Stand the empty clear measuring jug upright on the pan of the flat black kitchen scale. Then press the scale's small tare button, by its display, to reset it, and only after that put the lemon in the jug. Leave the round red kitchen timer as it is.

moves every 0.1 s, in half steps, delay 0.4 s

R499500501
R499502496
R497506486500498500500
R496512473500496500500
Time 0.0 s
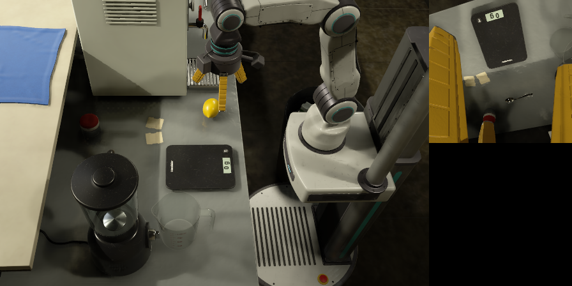C553 R514713454500600500506500400101e577660470

R494516460500494500500
R491520449500492500500
R490524439500492500500
R489524432500492500500
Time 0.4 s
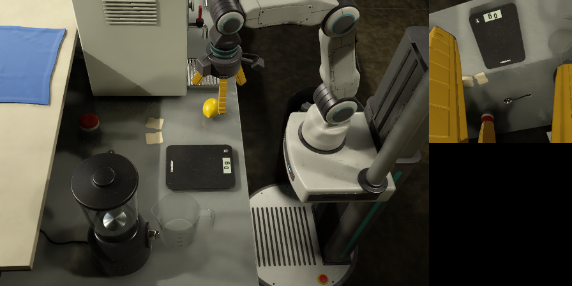C553 R514714451500600500507500400101e577660470

R490526431500492500500
R490526434500490500500
R491526435499490501500
R491526435499492501500
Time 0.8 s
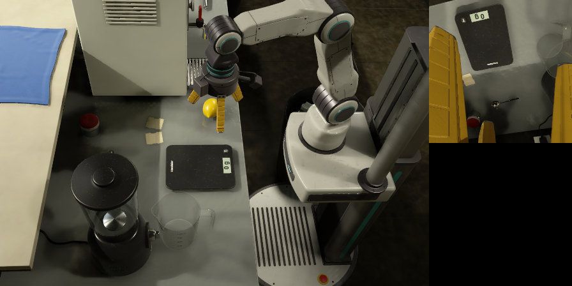C553 R512719439500600500512500401101e573662465

R490526434499492501500
R489526432500490500500
R487524434500490500500
R489522441499492501500
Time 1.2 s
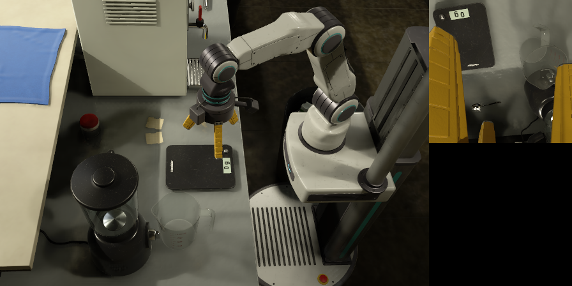C553 R510725424500600500519500402101e568666458

R491520449499494501500
R496516459499494501500
R497512469
R497506483500498500500
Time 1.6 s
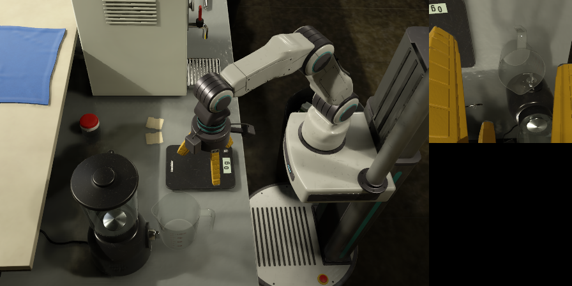C553 R507730408501600500526500403101e561672448

hold
hold
hold
R500500503
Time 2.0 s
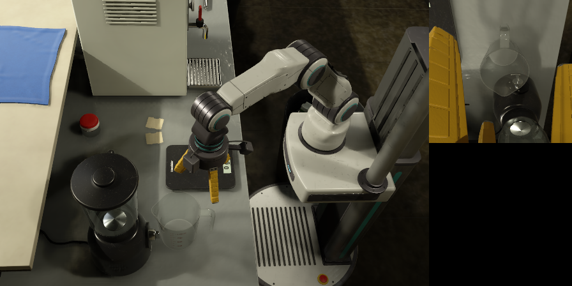C553 R507734400500600500529500404101e558676442

hold
R499504504499504501500
R499510507499510501493
R496516510497516503500
R494520511497522503487
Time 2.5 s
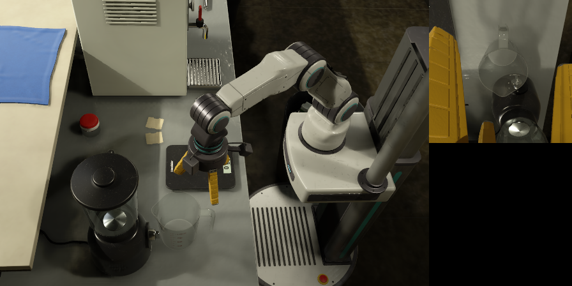C553 R506734399500600500530500404101e558677441

R496526513497528503500
R497530514496530504480
R497532517496530504500
R494532517496532504485
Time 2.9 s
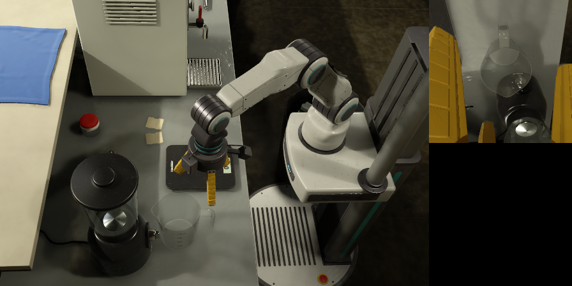C553 R506736400499600499523500403101e558676442

R493532516494532503500
R494532514494530503492
R494534514494530503500
R494534514493532504490
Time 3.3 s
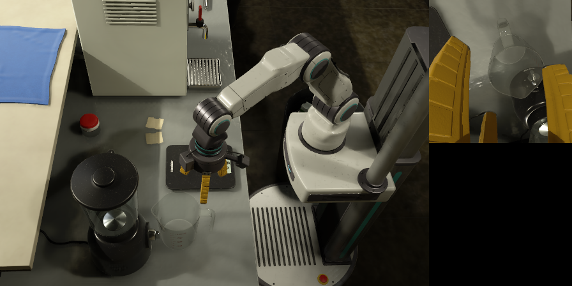C553 R505744403496600497498497400079e560674445

R494532514493532504500
R494532514494530503490
R494532514494530503500
R496532516493530501492
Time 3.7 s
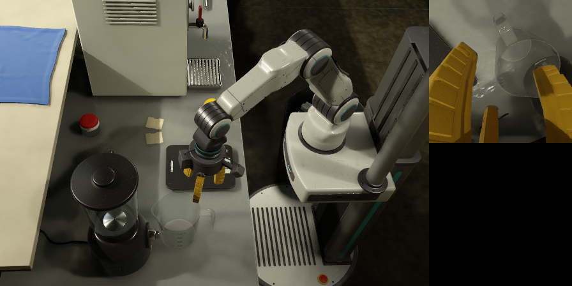C553 R504751406492600494474493404067e560673447

R496528513494528503500
R496522510494522503496
R497516508496516501500
R497512508497512500500
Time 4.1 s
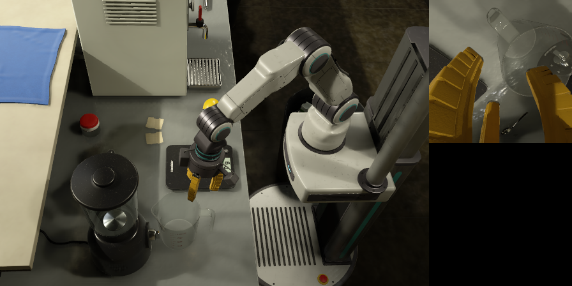C553 R503759408488599492453487413054e560672448

hold
hold
hold
hold
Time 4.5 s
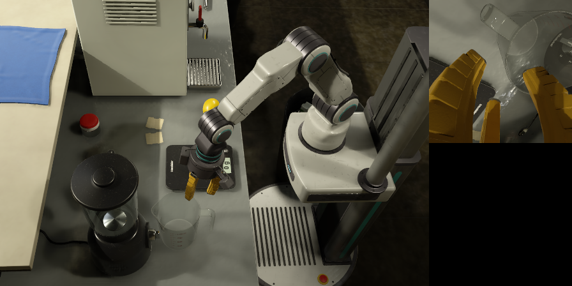C553 R502763410486599491440484422049e560672449

hold
R500498506
hold
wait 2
R499506501499500501500
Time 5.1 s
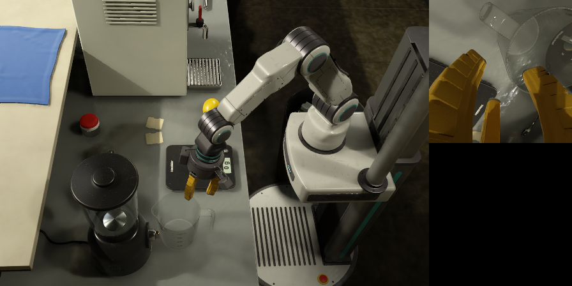C553 R502764410486599491439484423049e559673449

R497512500
R494522500497500503500
R494528500496500504500
R494536500496500504500
R493540499496500504497
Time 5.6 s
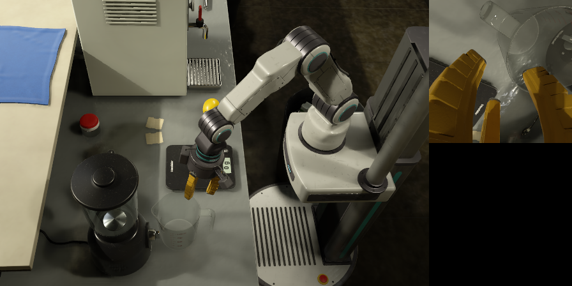C553 R502764411485598490439483423049e559672449

R492540497496500504500
R492540497496500504500
R493534499497500503493
R494528497497500503493
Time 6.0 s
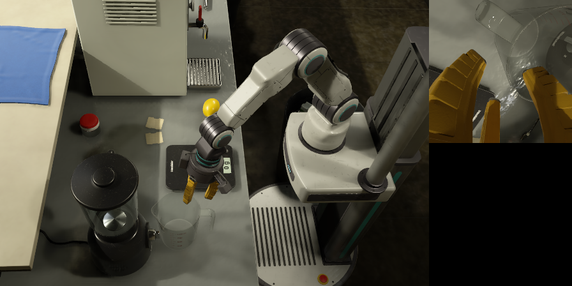C553 R501770410482598489439480423049e558674448

R496520499
R499516499
hold
R499502501
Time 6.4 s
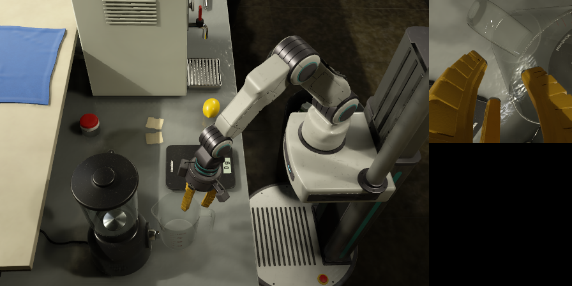C553 R499779409480597487440477424044e554677446

R499498501499500501460
R500500503499500501460
R500500503500500500462
hold
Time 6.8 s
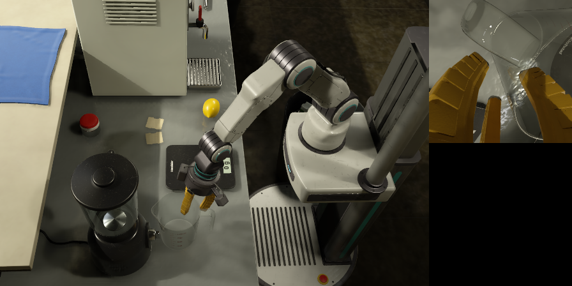C553 R499782408479597486440476424042e553679444

hold
hold
hold
hold
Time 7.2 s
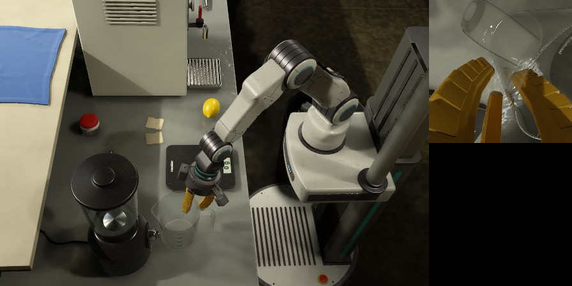C553 R499783408478597486440475424026e553679445

hold
hold
R500492503
R500482503
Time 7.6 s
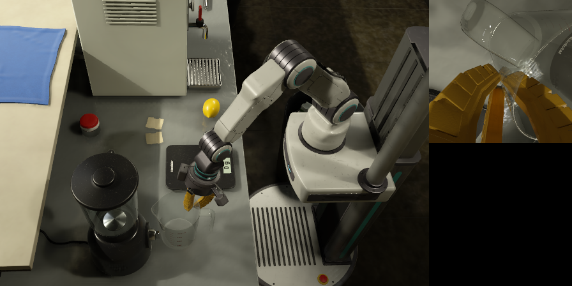C553 R499782408478597486440475424006e553679444

R503470503
R506462506
R510456513
R511452523500502500500
